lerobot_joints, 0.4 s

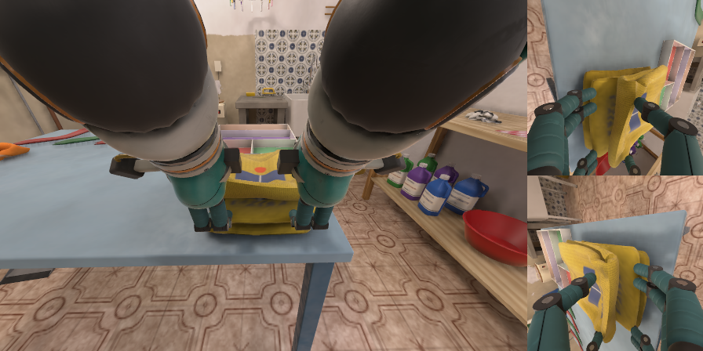R joints 107 38 -113 123 -140 70 125, 454 -59 78, 65 2 -76, -76 -4 -65, 52, tips 0 -35 145, 12 34 147, -12 34 147. L joints 116 32 -123 123 -137 65 138, 450 68 80, 65 3 -76, 76 3 65, 52, tips 0 35 145, 12 -34 147, -12 -34 147. Torso joints 485. Base. Head 0 29. Camera 199 0 249, 88 0 -48, 0 -100 0
{"right_j1.pos": 106.7, "right_j2.pos": 37.6, "right_j3.pos": -113.3, "right_j4.pos": 122.9, "right_j5.pos": -140.1, "right_j6.pos": 69.6, "right_j7.pos": 124.6, "right_grip.pos": 41, "right_thumb_x.pos": 0.0, "right_thumb_y.pos": -35.2, "right_thumb_z.pos": 145.5, "right_index_x.pos": 11.5, "right_index_y.pos": 33.6, "right_index_z.pos": 146.5, "right_middle_x.pos": -11.5, "right_middle_y.pos": 33.6, "right_middle_z.pos": 146.8, "left_j1.pos": 116.3, "left_j2.pos": 32.2, "left_j3.pos": -122.9, "left_j4.pos": 123.2, "left_j5.pos": -136.6, "left_j6.pos": 64.7, "left_j7.pos": 137.6, "left_grip.pos": 41, "left_thumb_x.pos": 0.0, "left_thumb_y.pos": 35.4, "left_thumb_z.pos": 145.3, "left_index_x.pos": 11.5, "left_index_y.pos": -34.1, "left_index_z.pos": 146.9, "left_middle_x.pos": -11.5, "left_middle_y.pos": -33.8, "left_middle_z.pos": 146.7, "t1.pos": 485.3, "forward.pos": 0.0, "left.pos": 0.0, "turn_left.pos": 0.0, "pan.pos": -0.1, "tilt.pos": 28.6}

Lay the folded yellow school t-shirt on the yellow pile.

{"right_j1.pos": 109.5, "right_j2.pos": 38.8, "right_j3.pos": -112.5, "right_j4.pos": 124.4, "right_j5.pos": -133.3, "right_j6.pos": 66.8, "right_j7.pos": 122.5, "right_grip.pos": 43, "right_thumb_x.pos": 0.0, "right_thumb_y.pos": -36.3, "right_thumb_z.pos": 145.5, "right_index_x.pos": 11.5, "right_index_y.pos": 34.8, "right_index_z.pos": 146.5, "right_middle_x.pos": -11.5, "right_middle_y.pos": 34.9, "right_middle_z.pos": 146.8, "left_j1.pos": 118.7, "left_j2.pos": 34.5, "left_j3.pos": -121.8, "left_j4.pos": 125.7, "left_j5.pos": -131.1, "left_j6.pos": 61.6, "left_j7.pos": 135.0, "left_grip.pos": 43, "left_thumb_x.pos": 0.0, "left_thumb_y.pos": 36.5, "left_thumb_z.pos": 145.3, "left_index_x.pos": 11.5, "left_index_y.pos": -35.3, "left_index_z.pos": 146.9, "left_middle_x.pos": -11.5, "left_middle_y.pos": -34.9, "left_middle_z.pos": 146.7, "t1.pos": 484.8, "forward.pos": 0.1, "left.pos": 0.0, "turn_left.pos": 0.0, "pan.pos": 0.0, "tilt.pos": 28.6}
